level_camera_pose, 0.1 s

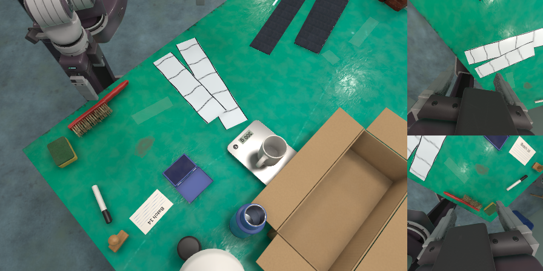R -276 576 410, 0 100 0, 0 0 -100, 94. L -7 626 801, 0 100 0, 0 0 -100, 94. Camera 908, 0 92 40, 100 0 0
R431644353500600500500500400094 L498657450500600500500500400094

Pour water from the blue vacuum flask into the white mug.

R431647353500600500500500400094 L498659450500600500500500400094
